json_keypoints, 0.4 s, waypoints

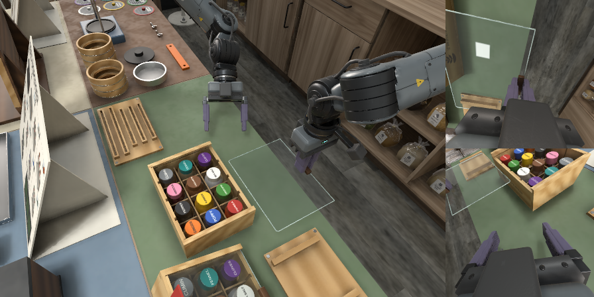R 183 -95 847, 72 25 -64, 33 -94 0, 94. L 270 129 882, 0 0 -100, -72 69 0, 12. Base. Camera 711 61 1415, -61 -19 -77, -31 95 1
{"right": {"points": [95.7, -125.1, 924.5, 163.8, -41.2, 847.4, 201.4, -148.4, 847.6]}, "left": {"points": [270.4, 129.5, 1001.5, 258.9, 139.9, 881.5, 281.7, 118.1, 881.5]}, "base": [0.0, 0.0, 0.000]}

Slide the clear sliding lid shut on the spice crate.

{"right": {"points": [95.9, -125.3, 924.5, 163.9, -41.4, 847.4, 201.5, -148.5, 847.6]}, "left": {"points": [228.7, 79.5, 1002.3, 219.3, 88.1, 882.1, 239.5, 68.9, 882.4]}, "base": [0.0, -0.1, 0.000]}
